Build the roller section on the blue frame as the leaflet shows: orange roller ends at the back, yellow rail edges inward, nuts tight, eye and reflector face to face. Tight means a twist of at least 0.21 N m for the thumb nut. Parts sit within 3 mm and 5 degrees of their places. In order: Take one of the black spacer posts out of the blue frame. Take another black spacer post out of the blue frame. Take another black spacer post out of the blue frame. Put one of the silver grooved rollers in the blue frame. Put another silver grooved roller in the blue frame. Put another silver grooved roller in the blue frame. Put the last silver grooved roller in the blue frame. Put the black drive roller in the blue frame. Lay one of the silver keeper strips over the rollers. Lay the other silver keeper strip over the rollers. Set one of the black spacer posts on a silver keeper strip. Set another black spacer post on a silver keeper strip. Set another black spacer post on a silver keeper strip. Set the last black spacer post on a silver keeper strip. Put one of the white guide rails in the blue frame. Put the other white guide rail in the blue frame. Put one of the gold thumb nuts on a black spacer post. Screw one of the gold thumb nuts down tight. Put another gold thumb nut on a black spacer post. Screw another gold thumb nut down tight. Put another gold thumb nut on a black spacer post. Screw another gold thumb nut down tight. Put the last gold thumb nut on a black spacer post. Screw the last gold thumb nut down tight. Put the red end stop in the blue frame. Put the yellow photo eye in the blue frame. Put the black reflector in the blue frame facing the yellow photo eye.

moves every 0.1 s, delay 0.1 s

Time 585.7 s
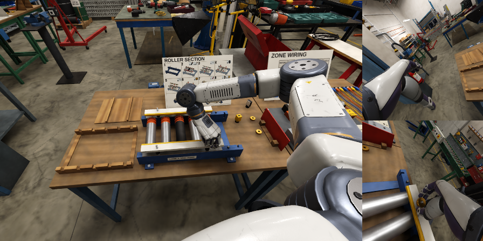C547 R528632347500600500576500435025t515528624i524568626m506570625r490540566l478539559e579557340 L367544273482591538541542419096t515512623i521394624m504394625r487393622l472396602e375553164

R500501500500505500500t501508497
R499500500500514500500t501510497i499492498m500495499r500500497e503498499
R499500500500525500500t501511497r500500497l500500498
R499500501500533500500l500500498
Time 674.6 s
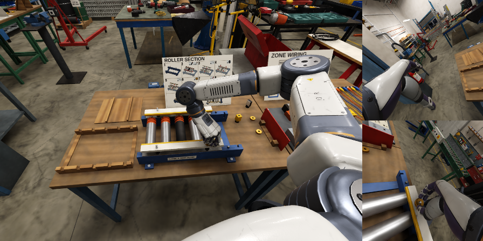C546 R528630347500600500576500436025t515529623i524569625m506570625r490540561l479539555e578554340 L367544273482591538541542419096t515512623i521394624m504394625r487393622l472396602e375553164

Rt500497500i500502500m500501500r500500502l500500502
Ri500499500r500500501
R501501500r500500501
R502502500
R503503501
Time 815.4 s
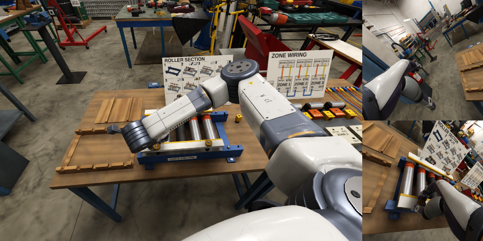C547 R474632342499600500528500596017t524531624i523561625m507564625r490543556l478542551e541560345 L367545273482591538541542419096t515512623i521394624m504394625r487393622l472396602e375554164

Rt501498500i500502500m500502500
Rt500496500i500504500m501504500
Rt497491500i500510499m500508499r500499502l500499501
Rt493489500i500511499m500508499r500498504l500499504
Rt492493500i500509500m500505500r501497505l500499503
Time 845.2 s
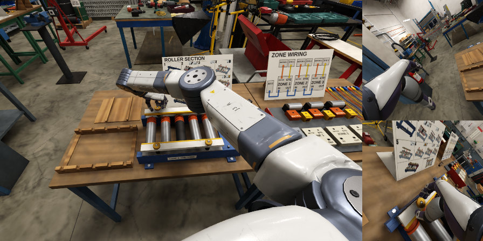C546 R469630398500600500587500549039t515520624i523573625m506574625r490541563l478540556e512562338 L367543273482591538541542419096t515512623i521394624m504394625r487393622l472396602e374555166

R501499501500466500500l501500502
R501500500500457500500e544484513
R500500499500451500500 Le501498498
R500500499499449501500l500500501e550485509
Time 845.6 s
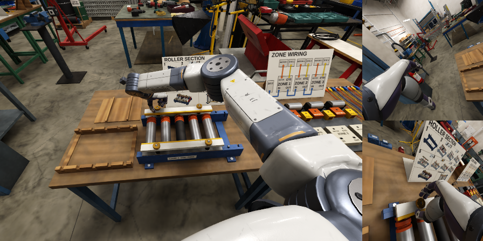C547 R470631398501600500550499587039t515520624i524573625m506574625r490540566l479540558e527557343 L367544273482591538541542419096t515512623i521394624m504394625r487393622l472396602e374556166

R500502499499447501500
R500499501500447501500
R500500501500449500500e539497501
R500499501500455501500 Le499502502
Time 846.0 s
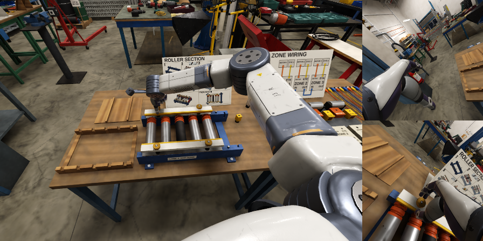C547 R470631398501600500480500598039t515520624i524573625m506574625r490540566l478539559e546553346 L367544273482591538541542419096t515512623i521394624m504394625r487393622l472396602e374555165

R500499501500460501500e518495499
R500501501500464501500 Le499503502
R499499502500467501500
R500502501500469501500
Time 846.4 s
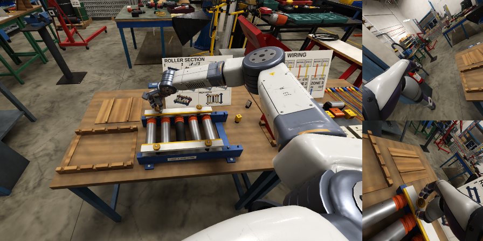C546 R469631398501600500432500573039t515520624i524573625m506574625r490540566l478539559e554552346 L367544273482591538541542419096t515512623i521394624m504394625r487393622l472396602e375555166

R500499502500469501500
R501500501500467500500e503533498
R501500500500465500500e497541497
R501501500500464500500e487541496
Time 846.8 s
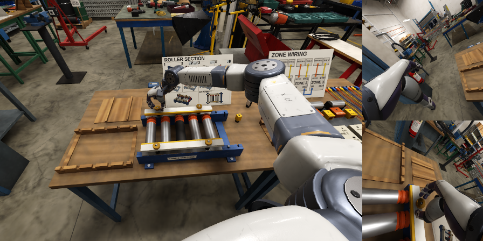C546 R469630398500600500407500538039t515520624i524573625m506574625r490540566l478539559e557559345 L367543273482591538541542419096t515512623i521394624m504394625r487393622l472396602e374555166

R500501500500463500500
R500501500500464500500
R499499499500470500500
R499499499501478500500
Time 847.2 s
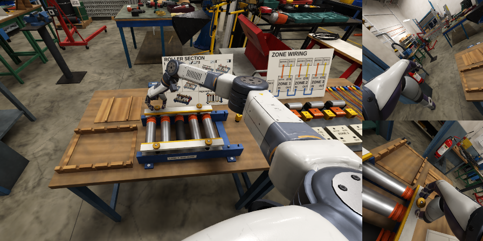C547 R470630398500600500400500490039t515520624i524573625m506574625r490540566l478539559e548571344 L367543273482591538541542419096t515512623i521394624m504394625r487393622l472396602e374555166

R500499499501487500500
hold
hold
hold
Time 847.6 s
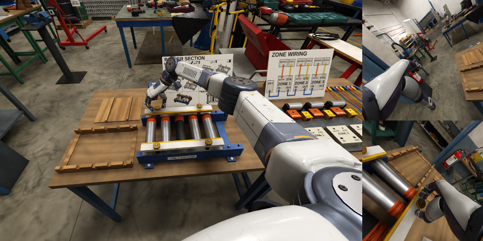C546 R470630398500600500403500475039t515520624i524573625m506574625r490540566l478539559e541571344 L367543273482591538541542419096t515512623i521394624m504394625r487393622l472396602e374555166

hold
Rt500505500i500495500m500495500
hold
Ri500495500m500495500
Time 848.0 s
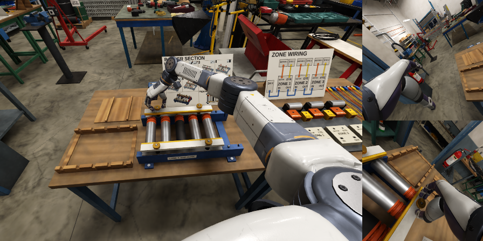C546 R470630398500600500403500475034t515522624i524571625m506571625r490540566l478539559e541571344 L367543273482591538541542419096t515512623i521394624m504394625r487393622l472396602e374555166

Rt500503500i500495500m500495500
Rt500503500i500495500m500495500
Rt500503500i500495500m500495500
Rt500501501i500499500m500500499
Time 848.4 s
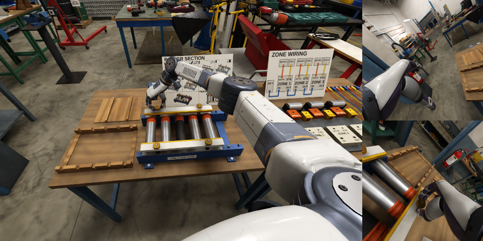C546 R470630398500600500403500475026t515525624i524566626m506567626r490540566l478539559e541571344 L367543273482591538541542419096t515512623i521394624m504394625r487393622l472396602e374555166

Rt500504499i500498499m500497499r500500499
Rt501510498i499495499m500495498r500500497l501500498
Rt501514496i499493498m499492498
R500501501500503500500m499492497r500500497l501500497
R500501500500510500500t501514496i499491497m500491497r500500497
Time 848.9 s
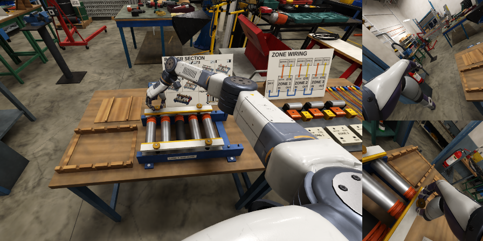C546 R470630398500600500403500475023t515527624i524565626m506566625r490540564l479540558e541571344 L367543273482591538541542419096t515512623i521394624m504394625r487393622l472396602e374555166

R500501501500520500500i499492498l501500498
R501501501500530500500r500500497l500500498
R501501500500535500500l500500498e536491501
R501501500500536501500
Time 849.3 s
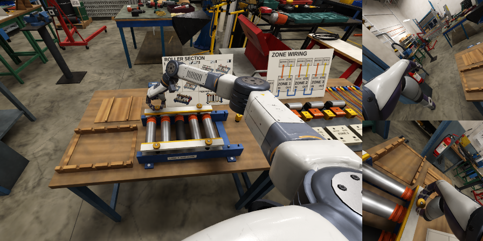C546 R470630398501600500400501505023t515527624i524564625m507565625r490540561l479540555e550571344 L367543273482591538541542419096t515512623i521394624m504394625r487393622l472396602e374555166

R501501500500537501500r500501497l500501498
R501501500500537500500
R501501500500537500500
R501501500500536500500m499491497r500501499l500501498
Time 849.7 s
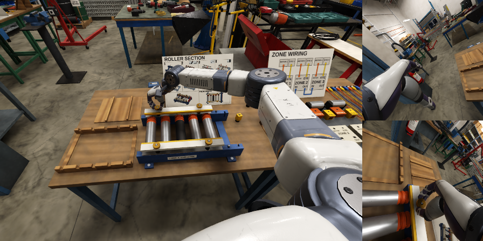C546 R469630398500600500415500552023t515527624i524564626m507566625r490541558l478541552e559565344 L367543273482591538541542419096t515512623i521394624m504394625r487393622l472396602e374555166

R502501500500539500500
R501501500500543499500
R501501500500546499500t502513497r499501499
R501501500500550499500
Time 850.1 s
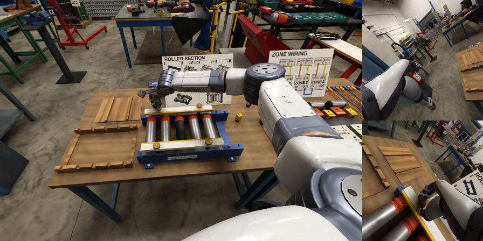C547 R469630398499600500447500585022t515528624i524564626m506566626r490541557l478541551e558562345 L367543273482591538541542419096t515512623i521394624m504394625r487393622l472396602e374555166

R501501499500552499500
R502501499499553499500e455505499
R502501499499553499500
R501501499499554499500
